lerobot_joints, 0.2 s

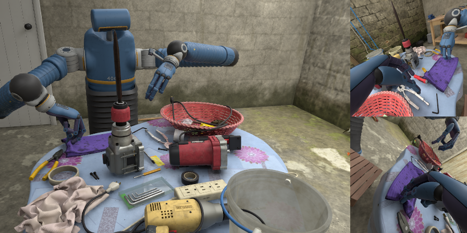R joints 91 33 -49 78 102 -96 -58, 869 -194 764, -1 3 -100, -19 98 3, 0, tips 15 33 144, 24 49 142, 7 49 142, -9 36 58. L joints 122 52 -88 111 78 -47 58, 800 109 893, 7 -46 -89, -94 25 -21, 34, tips 15 -16 145, 24 -66 142, 6 -66 142, -9 -31 71. Torso joints 101. Camera 1753 -85 1203, -88 28 -38, 28 96 4
{"right_j1.pos": 90.8, "right_j2.pos": 33.5, "right_j3.pos": -48.8, "right_j4.pos": 78.2, "right_j5.pos": 101.8, "right_j6.pos": -96.1, "right_j7.pos": -57.6, "right_grip.pos": 0, "right_thumb_x.pos": 14.7, "right_thumb_y.pos": 33.5, "right_thumb_z.pos": 143.8, "right_index_x.pos": 23.8, "right_index_y.pos": 48.6, "right_index_z.pos": 142.1, "right_middle_x.pos": 6.9, "right_middle_y.pos": 48.7, "right_middle_z.pos": 141.8, "right_ring_x.pos": -8.9, "right_ring_y.pos": 35.8, "right_ring_z.pos": 57.6, "left_j1.pos": 121.7, "left_j2.pos": 52.1, "left_j3.pos": -87.9, "left_j4.pos": 111.1, "left_j5.pos": 78.2, "left_j6.pos": -47.4, "left_j7.pos": 58.5, "left_grip.pos": 30, "left_thumb_x.pos": 14.9, "left_thumb_y.pos": -16.5, "left_thumb_z.pos": 144.7, "left_index_x.pos": 23.7, "left_index_y.pos": -65.9, "left_index_z.pos": 142.1, "left_middle_x.pos": 6.1, "left_middle_y.pos": -65.9, "left_middle_z.pos": 142.1, "left_ring_x.pos": -8.8, "left_ring_y.pos": -31.3, "left_ring_z.pos": 70.8, "t1.pos": 101.1}

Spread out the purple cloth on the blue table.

{"right_j1.pos": 91.4, "right_j2.pos": 33.3, "right_j3.pos": -48.6, "right_j4.pos": 78.1, "right_j5.pos": 101.9, "right_j6.pos": -96.6, "right_j7.pos": -57.2, "right_grip.pos": 0, "right_thumb_x.pos": 16.0, "right_thumb_y.pos": 53.9, "right_thumb_z.pos": 141.8, "right_index_x.pos": 21.6, "right_index_y.pos": 39.1, "right_index_z.pos": 138.3, "right_middle_x.pos": 5.9, "right_middle_y.pos": 38.8, "right_middle_z.pos": 136.8, "right_ring_x.pos": -8.8, "right_ring_y.pos": 35.3, "right_ring_z.pos": 58.0, "left_j1.pos": 121.6, "left_j2.pos": 52.1, "left_j3.pos": -88.0, "left_j4.pos": 111.1, "left_j5.pos": 78.2, "left_j6.pos": -47.4, "left_j7.pos": 58.5, "left_grip.pos": 30, "left_thumb_x.pos": 14.8, "left_thumb_y.pos": -16.5, "left_thumb_z.pos": 144.7, "left_index_x.pos": 23.4, "left_index_y.pos": -66.6, "left_index_z.pos": 142.3, "left_middle_x.pos": 6.1, "left_middle_y.pos": -66.1, "left_middle_z.pos": 142.2, "left_ring_x.pos": -8.8, "left_ring_y.pos": -30.9, "left_ring_z.pos": 70.8, "t1.pos": 101.1}
